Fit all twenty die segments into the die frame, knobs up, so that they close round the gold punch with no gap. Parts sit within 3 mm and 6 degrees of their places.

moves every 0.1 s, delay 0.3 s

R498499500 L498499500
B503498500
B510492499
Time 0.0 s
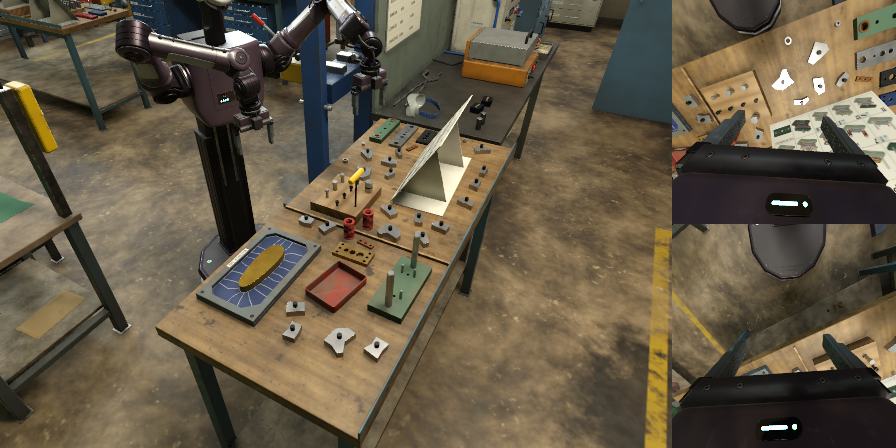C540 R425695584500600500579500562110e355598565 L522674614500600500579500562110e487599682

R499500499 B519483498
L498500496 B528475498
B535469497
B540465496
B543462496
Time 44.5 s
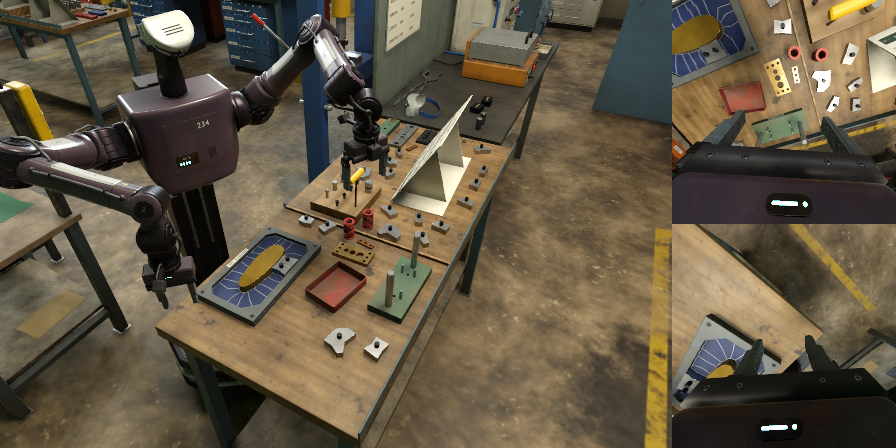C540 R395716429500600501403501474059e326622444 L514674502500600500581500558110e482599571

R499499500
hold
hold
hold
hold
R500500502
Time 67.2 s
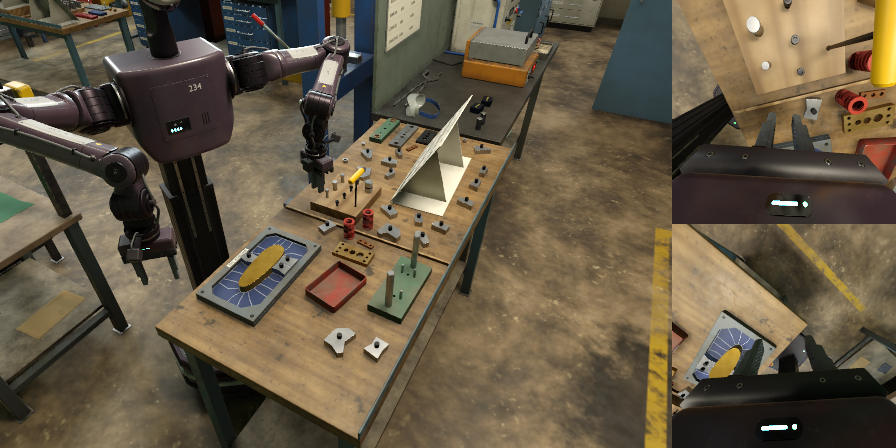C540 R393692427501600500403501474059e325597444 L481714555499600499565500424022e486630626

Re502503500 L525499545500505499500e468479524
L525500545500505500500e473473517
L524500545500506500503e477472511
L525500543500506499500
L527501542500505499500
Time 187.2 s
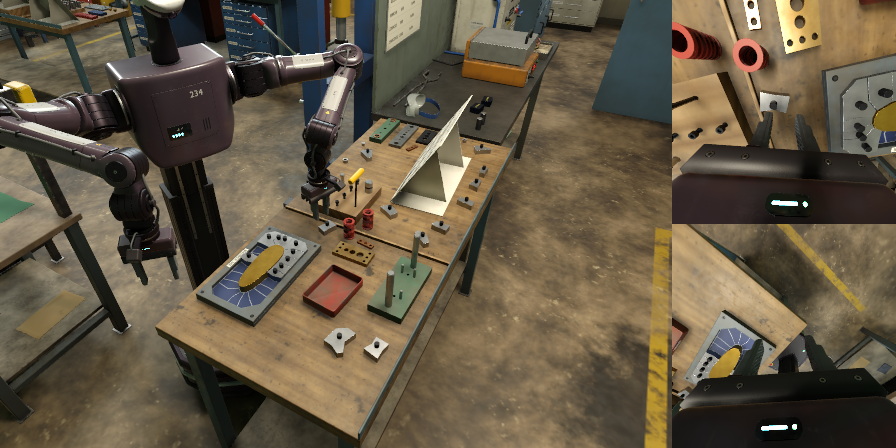C540 R393692427501600500403501474059e324599445 L483729532500600499423500436031e502627596

L500510500
hold
L499500502500500500500
hold
hold
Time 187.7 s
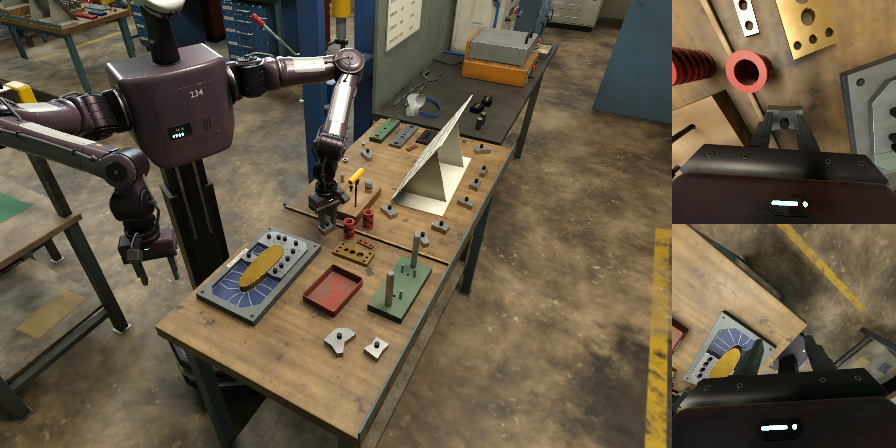C540 R393692427500600500403501474059e324599445 L486739533501600500419500442031e502630594

L497498501
L495497502500500500469
L496498502
hold
hold
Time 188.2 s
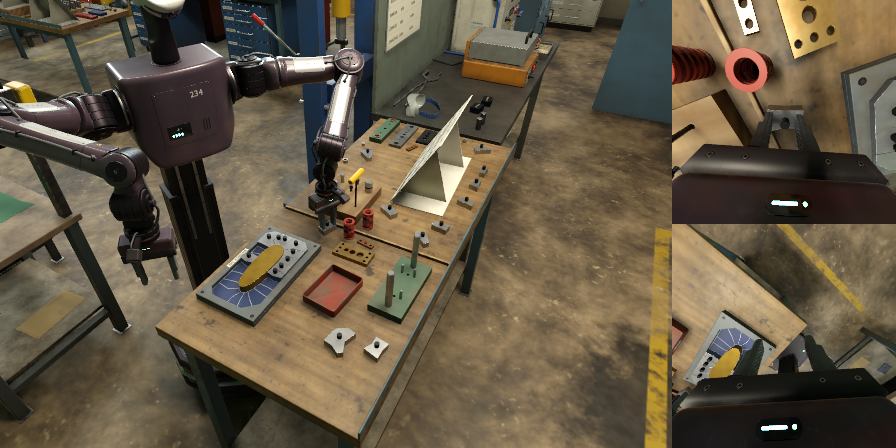C540 R393692427500600500403501474059e324599445 L485739533501600500419500442031e502629594

hold
hold
hold
hold
hold
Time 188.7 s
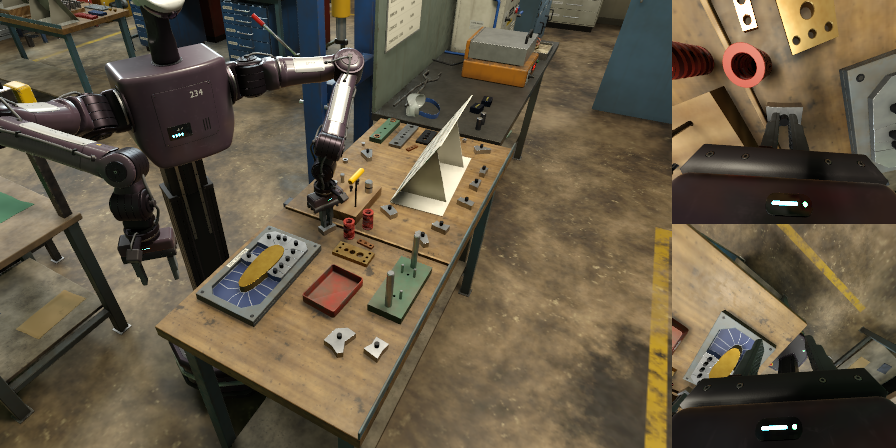C540 R393692427500600500403501474059e324599445 L485738533501600500419500442012e502630594

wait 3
L498490500e499504505
L497479499500501500500
L492469493500505500500
L485463485500509500500
L478471480500513500500
L474483476500516500500
L475489473500518500500
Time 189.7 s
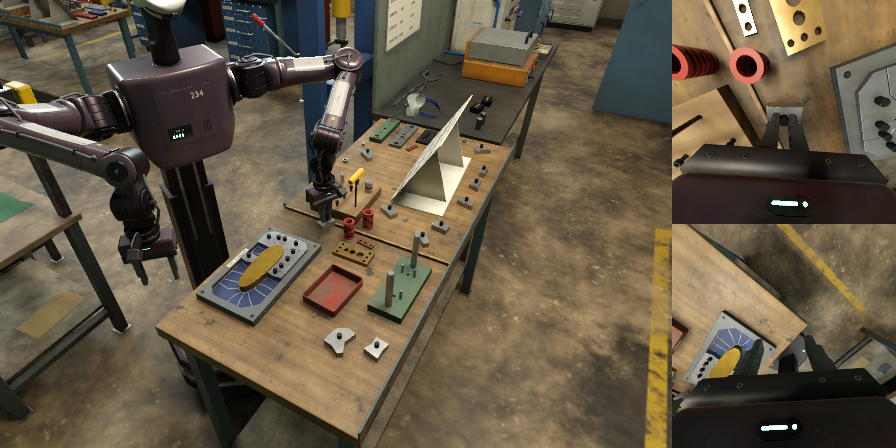C540 R393691427500600500403500474059e324600445 L483728531500600499416500446012e502628595

L478491471500518500500e502490457
L480493470500518500500
L481495468499517500500
L481496468499517500500
L482497469500518500500
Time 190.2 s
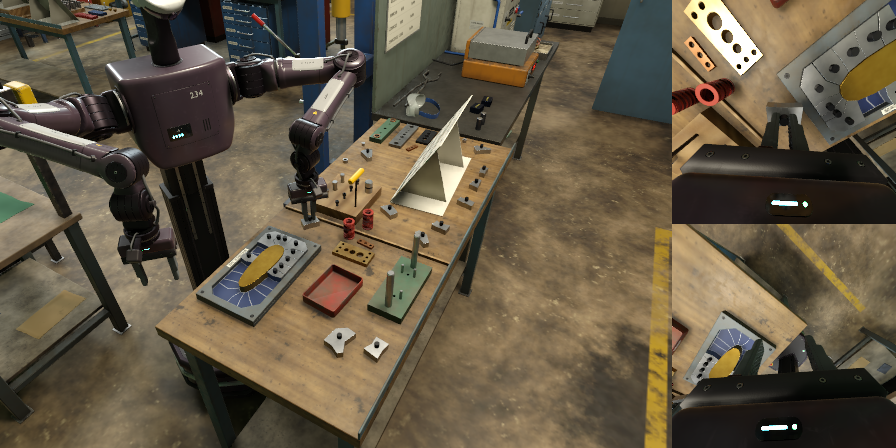C540 R393691427500600500403501474059e324599445 L470721516500600500403500475012e504624573

L482498468500518500500
L481499468499517500500
L481498468499517500500e485496463
L482498468500518500500
L483498467499518500500
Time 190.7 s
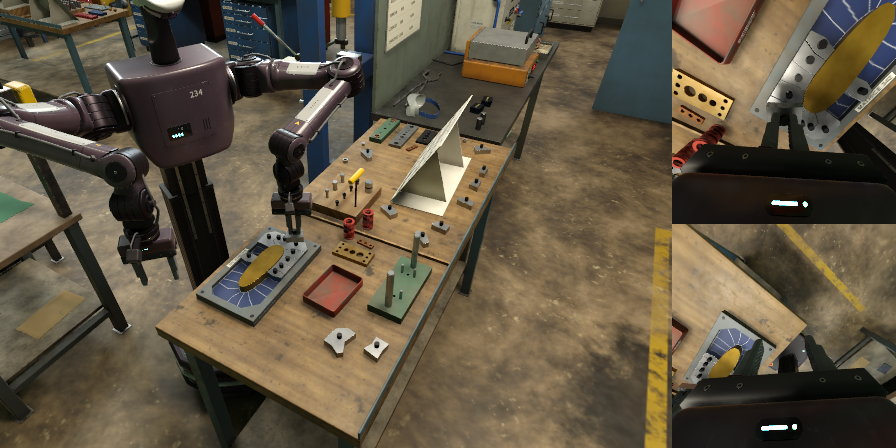C540 R393692427500600500403501474059e324599445 L461720498500600500400500509012e499623552

L483499467499517500500
L483500466499517500500
L483502468500517500500
L488510478500514499500
L493517488499510499500
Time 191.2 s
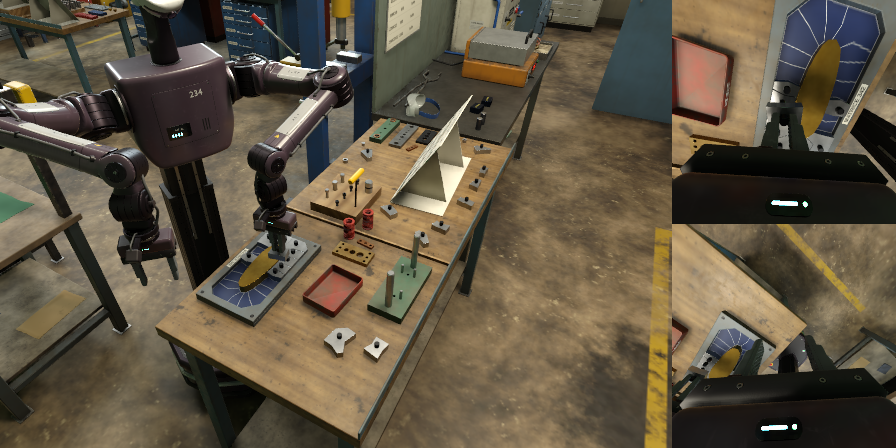C540 R393692427501600500403501474059e324599445 L451720479500600499409500542012e489622533

L497517496499507500500
L500512502
L501505503
hold
L500498501500500500500
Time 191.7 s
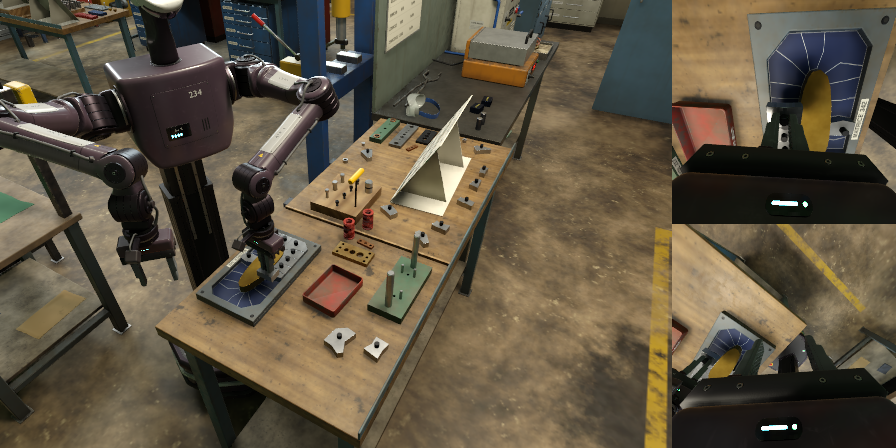C540 R393692427501600500403501474059e324599445 L446727469501600500420501560012e483625525

hold
hold
hold
hold
hold
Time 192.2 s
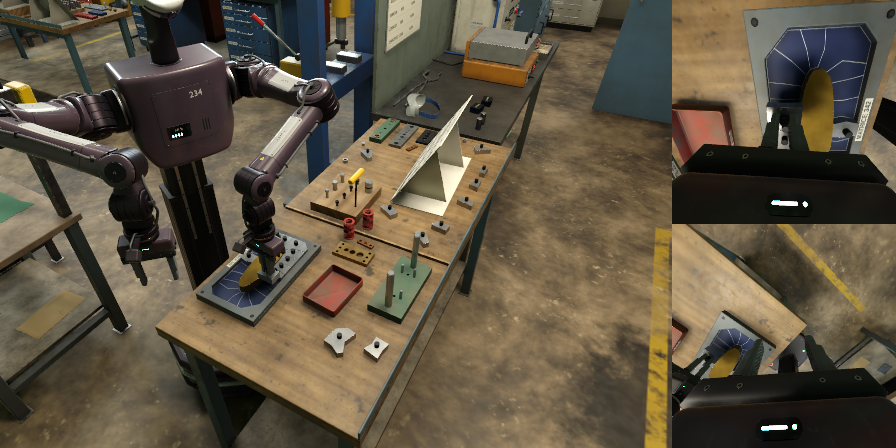C540 R393692427501600500403501474059e324599445 L446728469500600499420501560012e483626525

L500499502
hold
L501500503
L502501503500501501500
L502502503
L502503502
L500504502
L499504502
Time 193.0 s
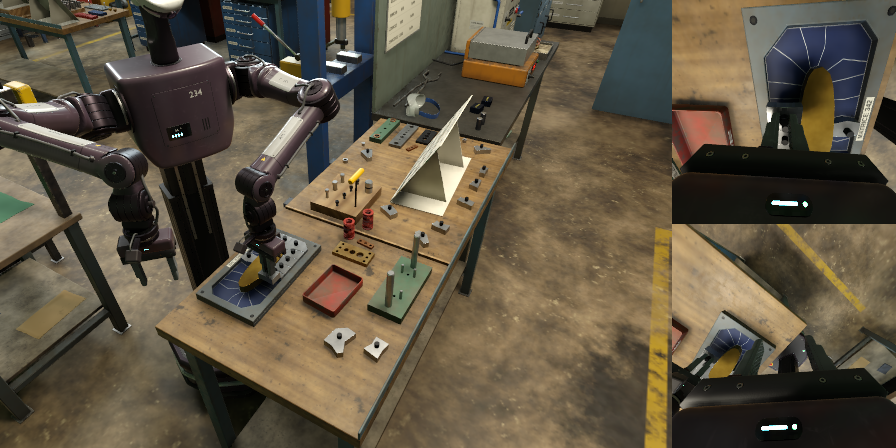C540 R393692427501600500403501474059e324599445 L447729470500600500421500561012e483626526

L499502502
L499501502
hold
L500501502
L500502502
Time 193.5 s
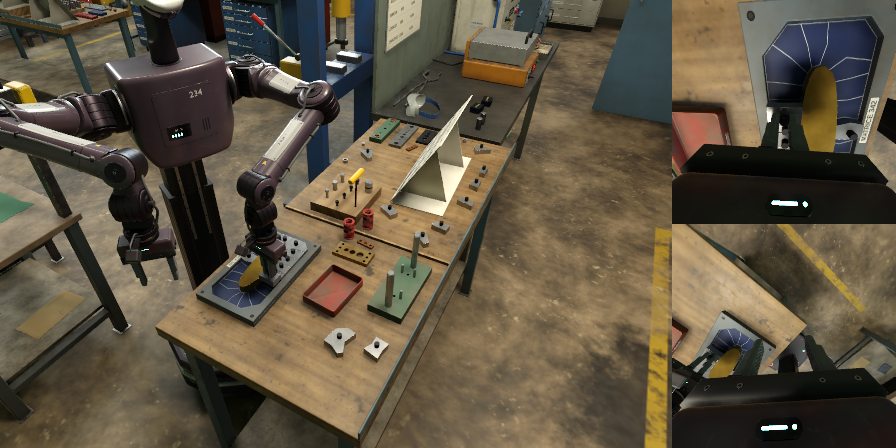C540 R393692427501600500403501474059e324599445 L447732470500600500421500561012e483627525

L499502502
L500502502
L500503501
L500504501
L500503502
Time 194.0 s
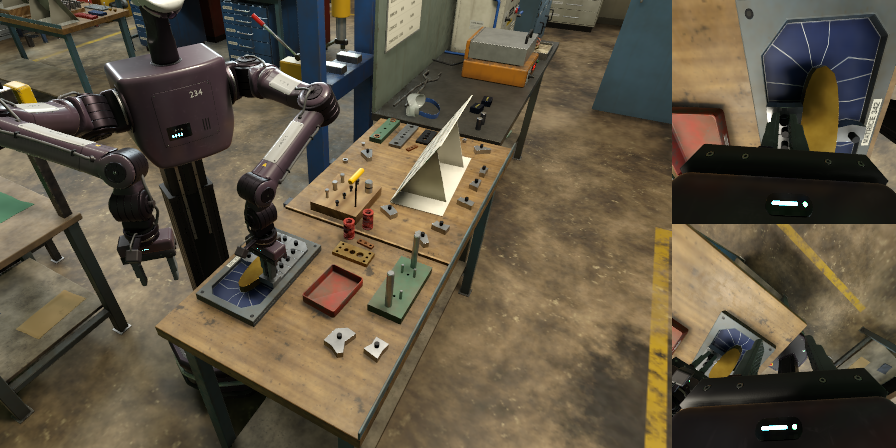C540 R393692427501600500403501474059e324599445 L447733470500600499421500561012e483628525

hold
hold
hold
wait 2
L501498502
L501498503
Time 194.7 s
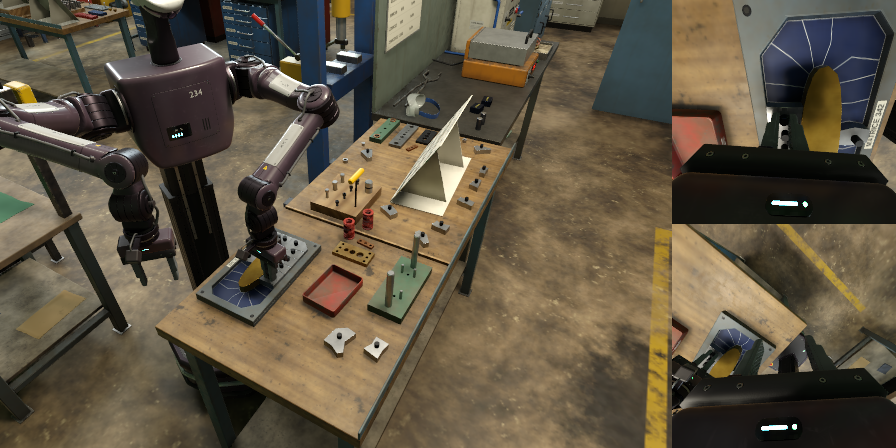C540 R393692427501600500403501474059e324599445 L447735470500600499421500561012e483629525

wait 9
L500499502500499500500
L500500502
hold
L500500502
hold
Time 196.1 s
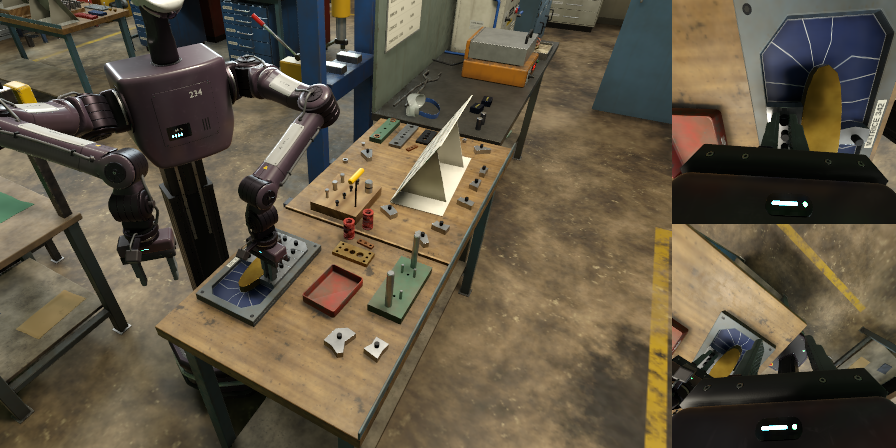C540 R393692427501600500403501474059e324599445 L447735471500600499420500560012e483630525

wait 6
L500500501500500500514
L500500501500500500507
hold
hold
L500497501
L500487502
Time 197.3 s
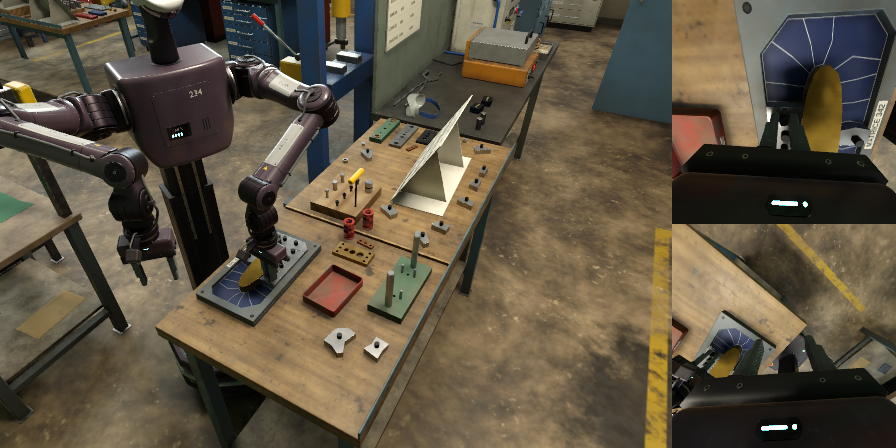C540 R393692427501600500403501474059e324599445 L447736471500600500420500560021e483630525

L501476505499499500500
L505469513500496500500
L509469525500491500500e516481521
L513478539500487500500
L517488550500484500500
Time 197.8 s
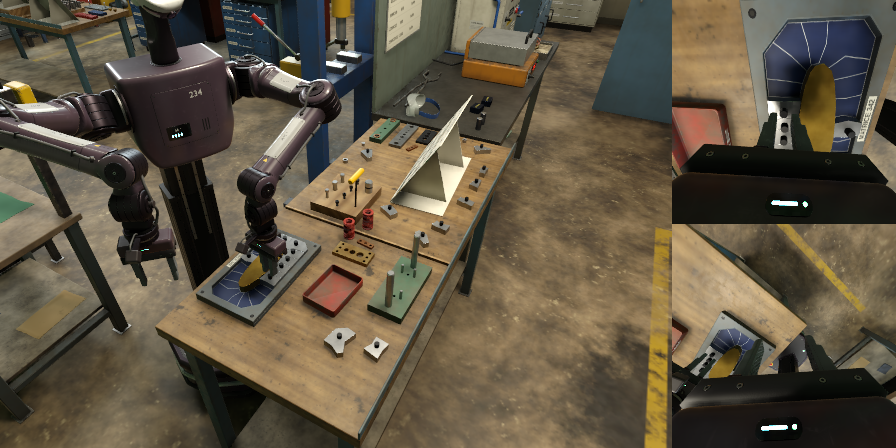C540 R393692427501600500403501474059e324599445 L448727473500600499419500558019e486625529

L519493552500483501500
L519495551501483501500
L516495550501483500500
L514494548501484500504
L515494548501484500500e510499550
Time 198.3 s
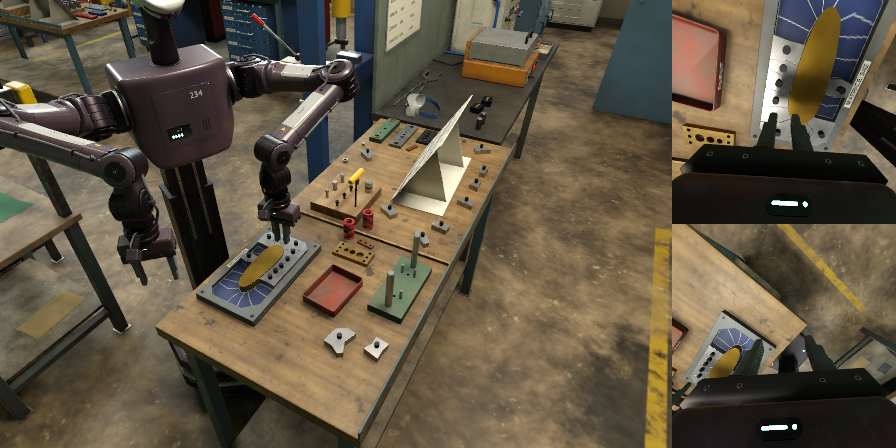C540 R393692427501600500403501474059e324599445 L457719498499600499405500531019e499621552

L516495549500483500503
L517495549500483500500
L518495550501483500505
L518495549501483500500
L519496548501483500500
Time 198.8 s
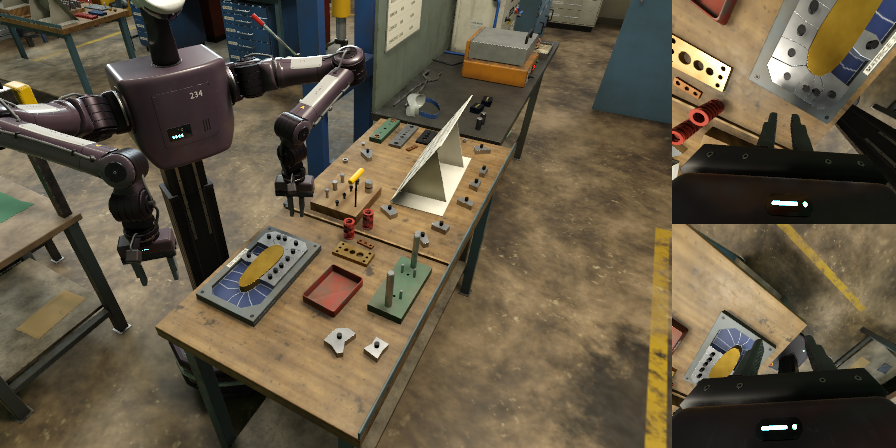C540 R393692427501600500403501474059e324600445 L465716525499600499400499499023e504623584

L521497545501483499503
L521498540500484500505
L516498531500488500500e474508540
L512499524501492499500
L510499521501493499500e484497519
